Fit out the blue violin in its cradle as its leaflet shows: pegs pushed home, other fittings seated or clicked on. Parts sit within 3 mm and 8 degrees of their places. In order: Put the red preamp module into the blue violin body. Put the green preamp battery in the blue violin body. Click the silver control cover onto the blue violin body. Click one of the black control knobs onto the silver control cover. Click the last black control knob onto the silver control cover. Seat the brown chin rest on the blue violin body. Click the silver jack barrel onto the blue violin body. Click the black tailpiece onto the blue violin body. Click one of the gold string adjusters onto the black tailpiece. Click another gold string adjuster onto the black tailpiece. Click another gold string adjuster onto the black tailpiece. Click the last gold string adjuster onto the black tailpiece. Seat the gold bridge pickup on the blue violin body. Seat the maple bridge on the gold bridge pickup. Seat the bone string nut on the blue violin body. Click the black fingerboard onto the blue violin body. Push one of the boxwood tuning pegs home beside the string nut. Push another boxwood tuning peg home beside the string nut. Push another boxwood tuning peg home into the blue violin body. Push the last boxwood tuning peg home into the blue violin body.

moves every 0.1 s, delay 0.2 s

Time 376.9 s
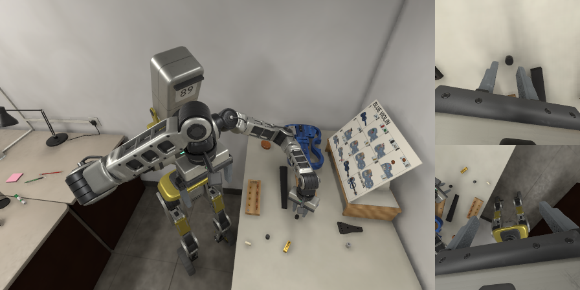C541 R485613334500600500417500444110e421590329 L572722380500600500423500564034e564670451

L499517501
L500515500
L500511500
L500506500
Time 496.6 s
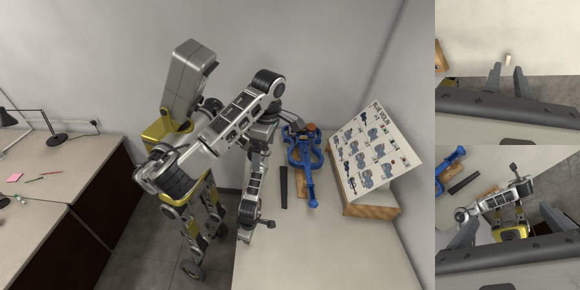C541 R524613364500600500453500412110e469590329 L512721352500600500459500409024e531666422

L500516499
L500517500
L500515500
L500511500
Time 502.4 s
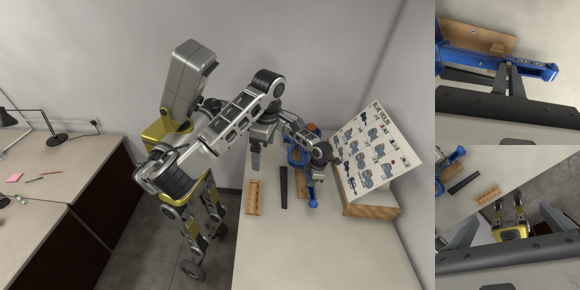C541 R524613364500600500453500412110e469590329 L591709407499600500483500401007e554655469

hold
L500500500500500500515
L500500500500500500511
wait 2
L500496500
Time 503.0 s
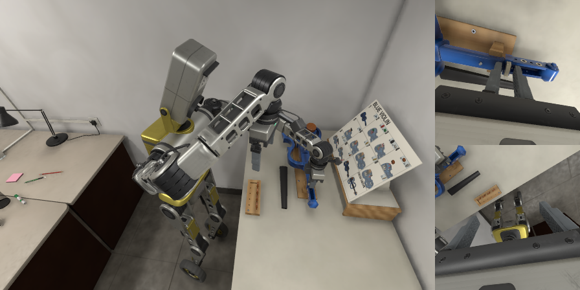C541 R524613364500600500453500412110e469590329 L591709407499600500483500401018e554655469

L500487500
L497483500500496500500
L493486500500489500500
L488494500500481500500
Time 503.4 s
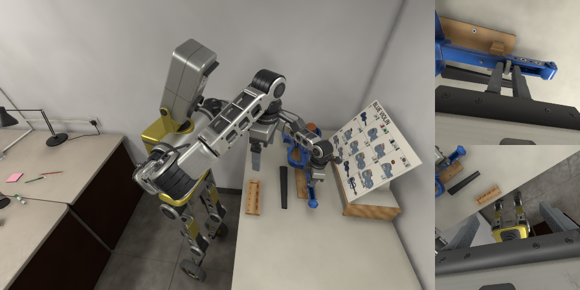C541 R524613364500600500453500412110e469590329 L590705407499600500484500401018e554653469

L482501500500472500500
L479505500500467500533
L479506500500465500500
L478507499500465500500e498507506
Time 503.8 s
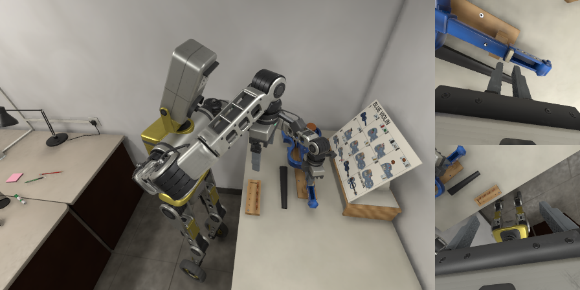C541 R524613364500600500453500412110e469590329 L584703407500600500518500402018e554656472

L478507499500464500500e498506506
L478507500500464501500
L478507500500464501500
L478508499500465500500
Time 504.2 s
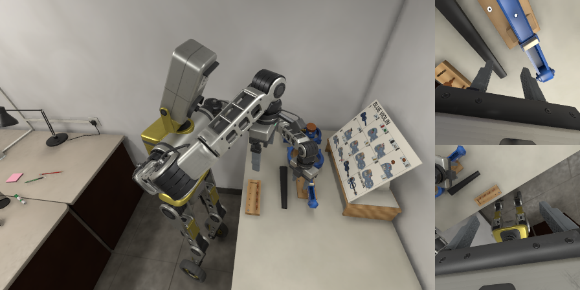C541 R524613364500600500453500412110e469590329 L574706406500600500566500425051e552659475

L478510499500466500500
L483516500500472500500
L489525500499482500500
L494527500499491500500
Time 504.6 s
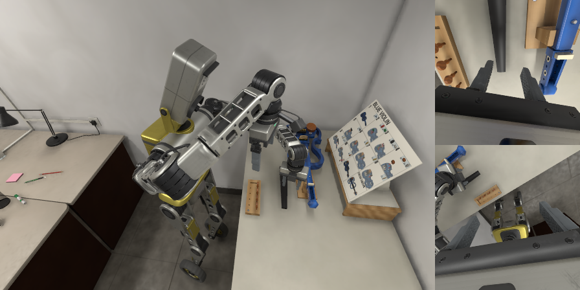C541 R524613364500600500453500412110e469590329 L565710406500600500595500468051e550665476

L498521500500497500500
L500512500
hold
L500501500
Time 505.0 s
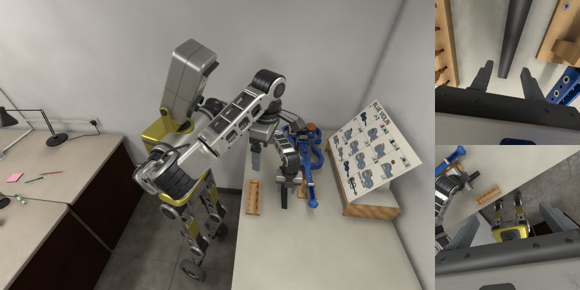C541 R524613364500600500453500412110e469590329 L563720406500600500598500480051e548669477

hold
hold
L500504509e500497509
L502509519
L504514525
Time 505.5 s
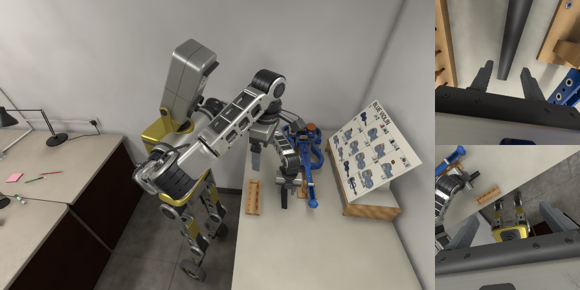C541 R524613364500600500453500412110e469590329 L563721406500600500598500480051e548669478

L506516528
L507516529
L506514528
L504511522
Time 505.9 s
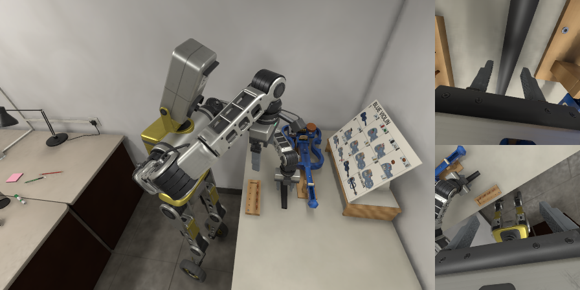C541 R524613364500600500453500412110e469590329 L565727418500600500598500480051e545670489

L503508515
L502505508
L501502503
hold
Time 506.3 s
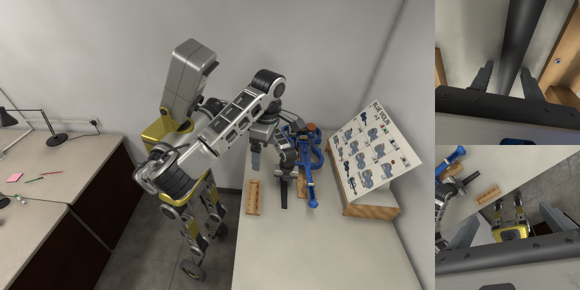C541 R524613364500600500453500412110e469590329 L566732426500600500598500480051e543669495

L501500500500500500460
L500500500500500500460
L500500500500500500460
hold
hold
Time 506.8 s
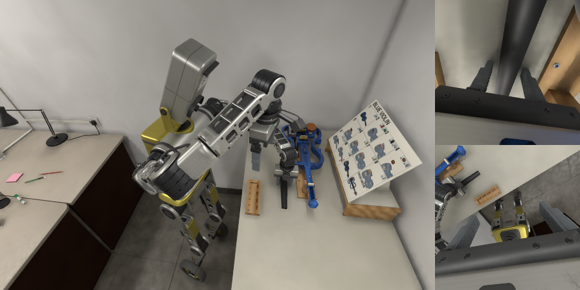C541 R524613364500600500453500412110e469590329 L566732427500600500598500480051e543669495

L500500500500500500490
L500500500500500500490
L500500500500500500490
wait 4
L492497502
L484494503
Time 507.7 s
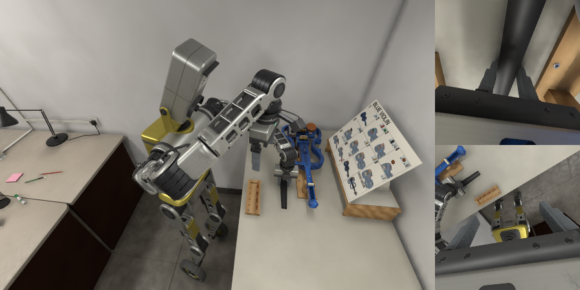C541 R524613364500600500453500412110e469590329 L566732427500600500598500480035e543669495

L483490503
L486485503
L492471502
L498456501e507484502
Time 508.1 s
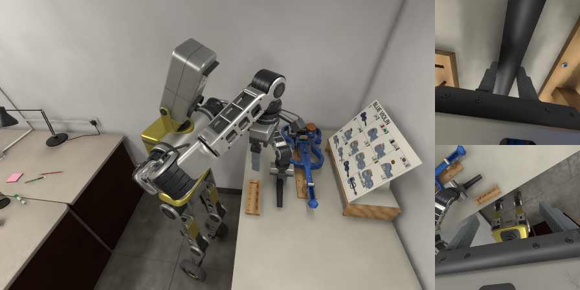C541 R524613364500600500453500412110e469590329 L560728428501600500598499480035e542668498

L502447500e510479500
L506445502e509478499
L519451507501499501500
L533462513
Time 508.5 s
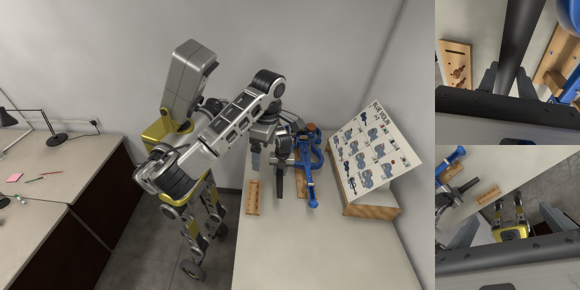C541 R524613364500600500453500412110e469590329 L560706429501600500598499480035e546660499

L545480517500499500500
L552495519
L552503520500499500500
L549506519
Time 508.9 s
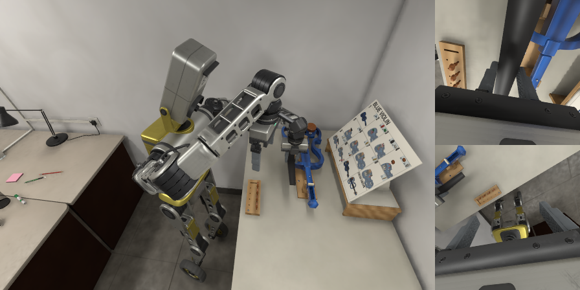C541 R524613364500600500453500412110e469590329 L578696436499600500598501481035e547655500

L540511515500499499500
L529515511
L516516506
L505515501
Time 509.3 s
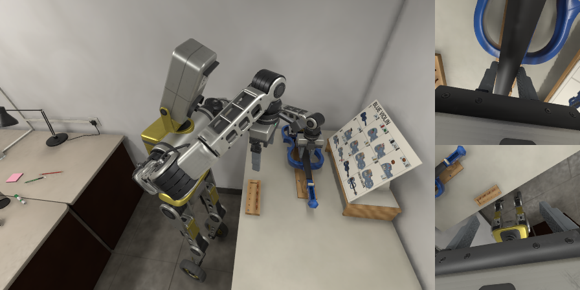C541 R524613364500600500453500412110e469590329 L596700443499600499598501483035e548655497

L500510500
hold
hold
hold
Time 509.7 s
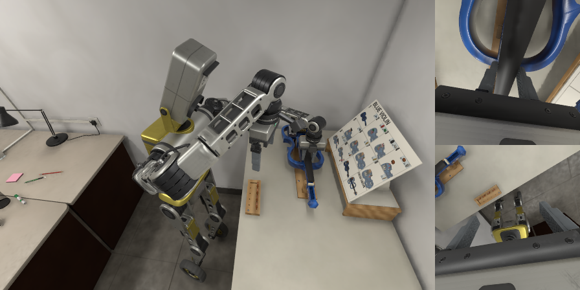C541 R524613364500600500453500412110e469590329 L597705444500600500598500483035e548656497

hold
L500500499
L500502499
L500503500
L500503500
L500503500
L500504500
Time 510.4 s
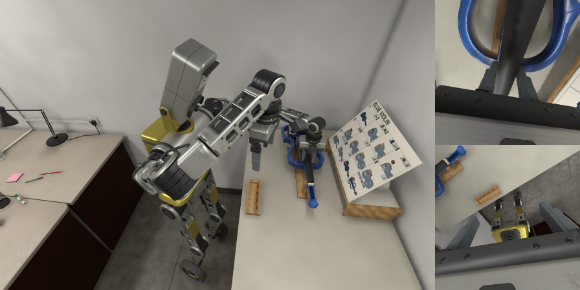C541 R524613364500600500453500412110e469590329 L597706444500600500598500483035e548657496

L500505500
L499504500
L499504500
L499504500
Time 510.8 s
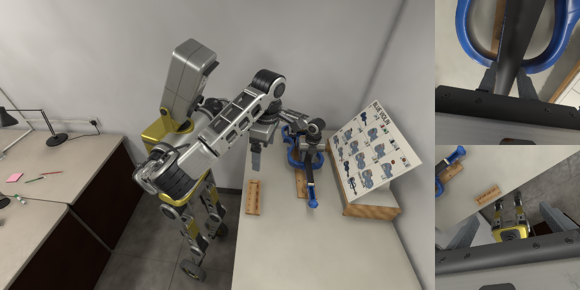C541 R524613364500600500453500412110e469590329 L597708444500600500598500483035e548657496

L500506500
L499507500
hold
hold
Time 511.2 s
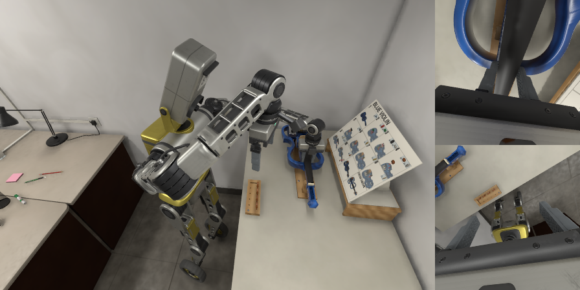C541 R524612364500600500453500412110e469590329 L597708444500600500598500483035e548657496

L499505500
L499503500500499501514
L499503500500499501510
L500502500500500500500
hold
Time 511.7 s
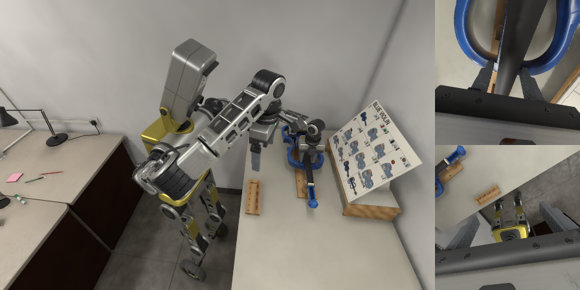C541 R524613363500600500453500412110e469590329 L597709444499600500599501483045e548658496

L500498500
L500491500
L499484499500501501500e503491500
L491484497501506504500
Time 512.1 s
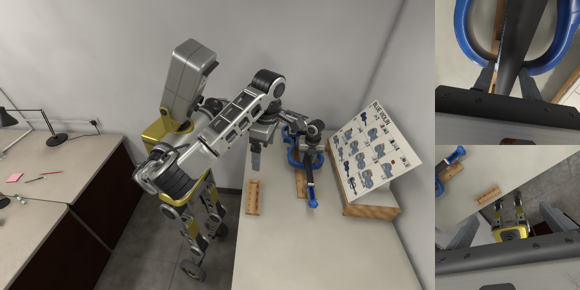C541 R524613364500600500453500412110e469590329 L597707444500600500599500483045e548657496

L482489494501512508486
L470496490501519514500
L461501488500525518500
L457503487498528520500e503502489
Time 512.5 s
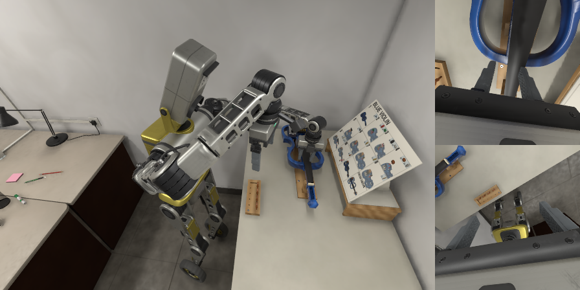C541 R524613364500600500453500412110e469590329 L591703442491600501595509470031e549655496

L455503486496528521500e505495489
L455501486494528522500e505491490
L456501486492527523500e505492488
L456501486489525523500e504497488
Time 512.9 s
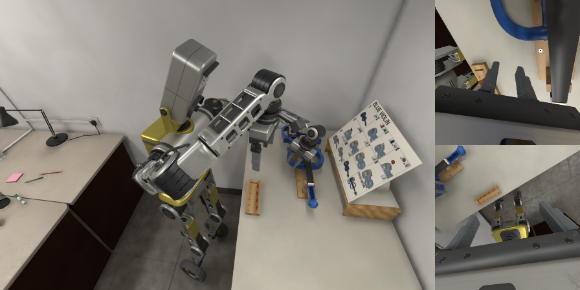C541 R524613364500600500453500412110e469590329 L570704434459591507562534429031e551654490

L456501486487524524500e503500487
L456501486486523524500e501507486
L457501486485521524500e500509486
L458500487483519524500e499512487
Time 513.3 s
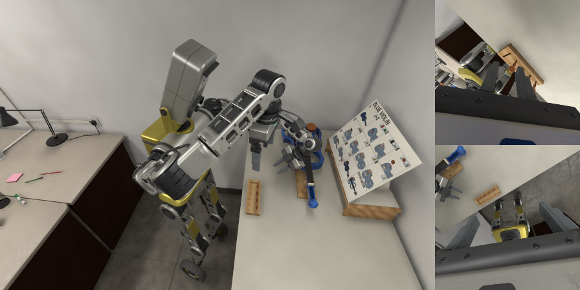C541 R524612364500600500453500412110e469590329 L550704428433573512518532407031e553654484

L461500487483516522500
L468503489485513519500
L476507492488509514500
L487511496494504508500
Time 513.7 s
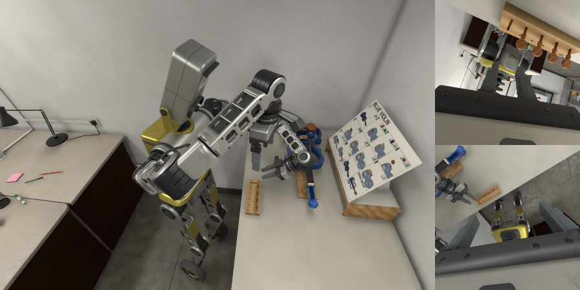C541 R524613364500600500453500412110e469590329 L535704422417554515489510401031e552659480

L496512499
L500508500500500500500
hold
hold
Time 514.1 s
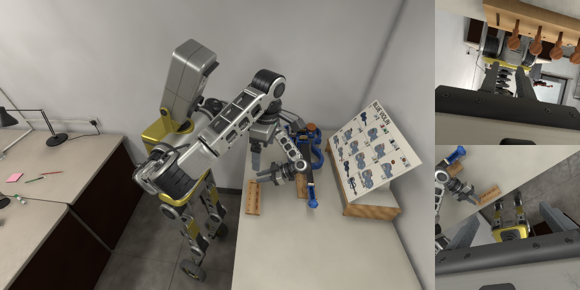C541 R524613364500600500453500412110e469590329 L530709421413547516483500402031e550665476

hold
hold
hold
L500500501
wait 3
L500507499
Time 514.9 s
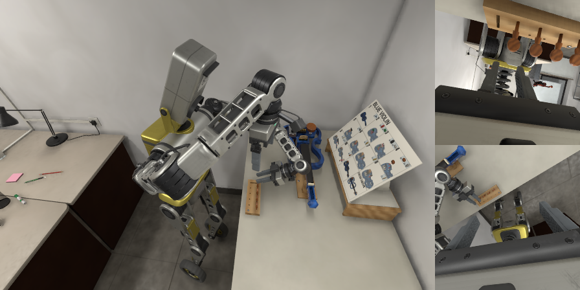C541 R524613364500600500453500412110e469590329 L530709421413547516483500402031e550665477

L500513499
L500516499
L501517500
L500515500
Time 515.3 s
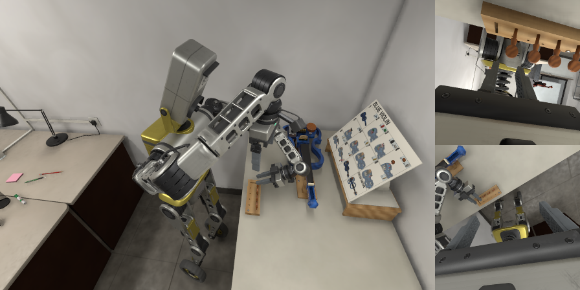C541 R524613364500600500453500412110e469590329 L530712421413547516483500402031e550666476

L500512500
L500507500
L500503500500500500469
hold
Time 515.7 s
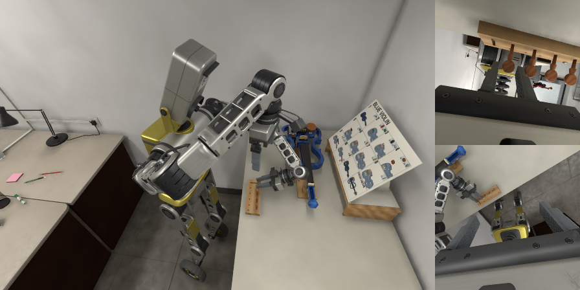C541 R524613364500600500453500412110e469590329 L530719421413547516483500402031e549669474

hold
hold
hold
hold
hold
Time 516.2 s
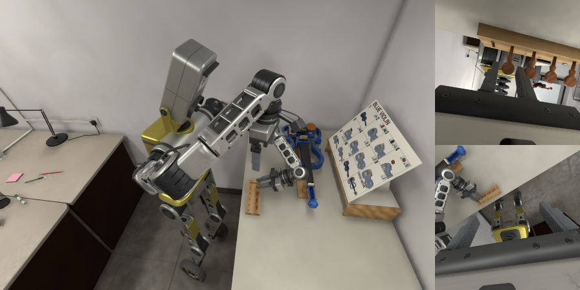C541 R524613364500600500453500412110e469590329 L530719421413547516483500402029e548669474

hold
L500498500
L500490500
L501482500499500499500
L506479497498500492500
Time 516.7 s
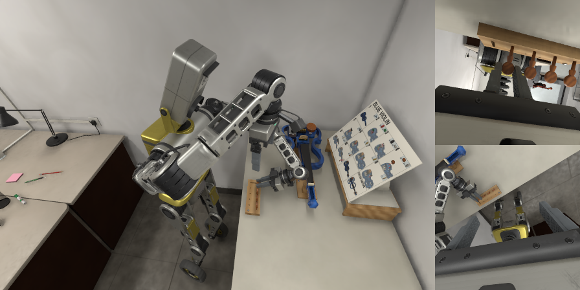C541 R524613364500600500453500412110e469590329 L530718421413547516483500402020e549669474

L513481495497500485500
L522490492496500477500e508476507
L529500490494500470500e507476508
L532503489493500467500e505480508
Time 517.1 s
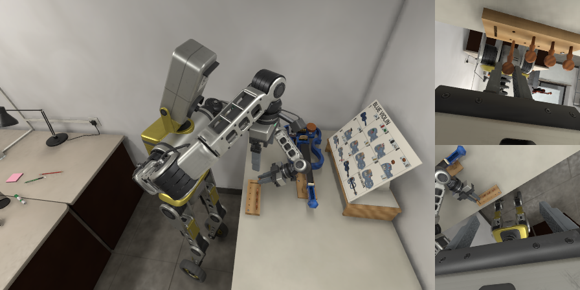C541 R524613364500600500453500412110e469590329 L533710420419557514483500402020e551664477

L533503488493500467500e504482508
L533502488493500466500
L534500488493500466500
L534499488493500466500
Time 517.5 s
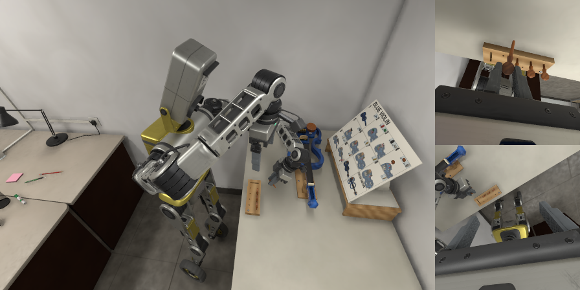C541 R524613364500600500453500412110e469590329 L549711414462592507483500402020e553653481

L534498488493500466500
L533497489493500467500
L531497489494500469500
L525503491495500475500
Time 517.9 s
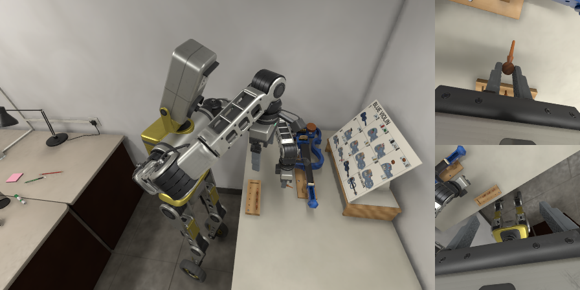C541 R524613364500600500453500412110e469590329 L564711410513599498483500401020e554650483

L517509494496500482500
L509512497498500491500
L503512499500500497500
L500508500e500501499
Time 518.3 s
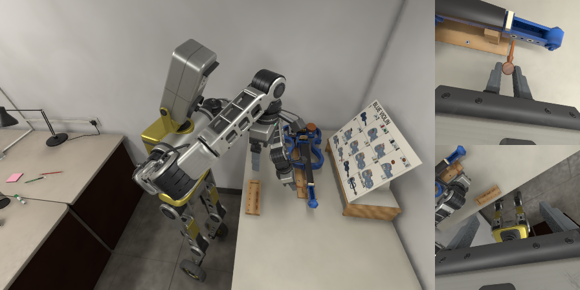C541 R524613364500600500453500412110e469590329 L573713406545589492483500401020e553652482

Le500499500
hold
hold
hold
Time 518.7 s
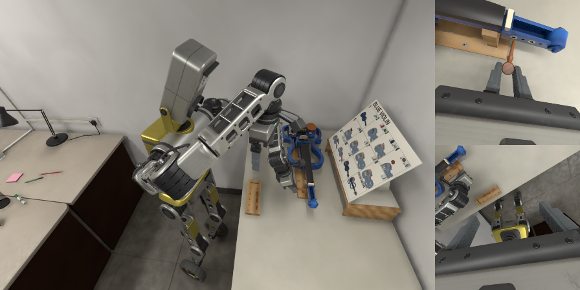C541 R524612364500600500453500412110e469590329 L574715406546588492483500401020e553653481

L501500501
L502500501500499500500
L503500500
L503500499
L504500499
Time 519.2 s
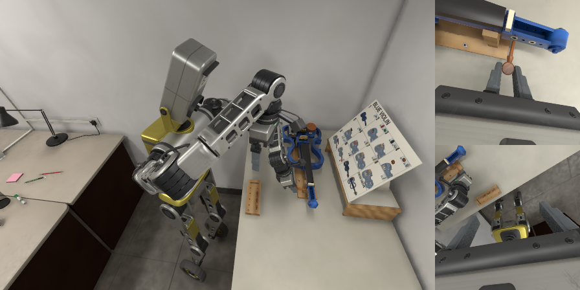C541 R524613364500600500453500412110e469590329 L574715407546588493484500401020e553653481

L505499499
L505499499
L504500499
L505500499
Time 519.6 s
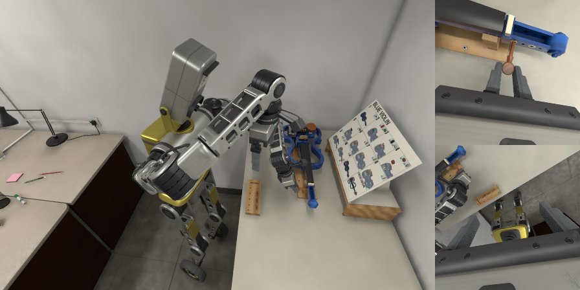C541 R524613364500600500453500412110e469590329 L576715406546588493484500401020e553653481

L505500499
L505500499
L504500499
L504500499
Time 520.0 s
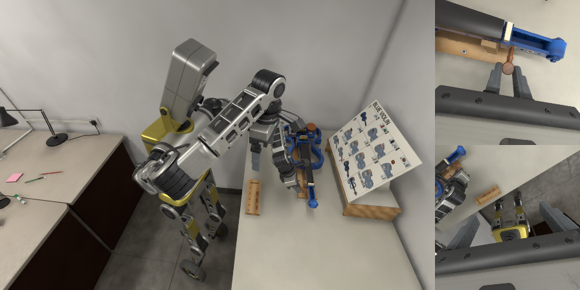C541 R524613364500600500453500412110e469590329 L578715406546588493484500401020e553653481

L505500500
L505500500
L505500499
L505500499
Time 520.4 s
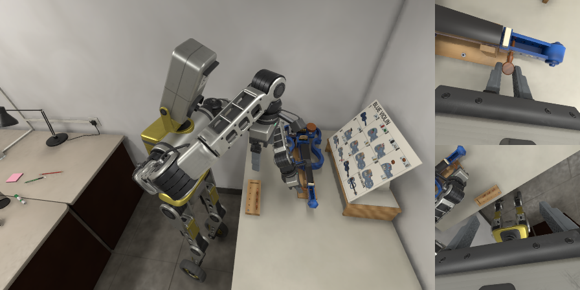C541 R524613364500600500453500412110e469590329 L580715406546588493484500401020e553653481

L505500499
hold
L500500500
hold
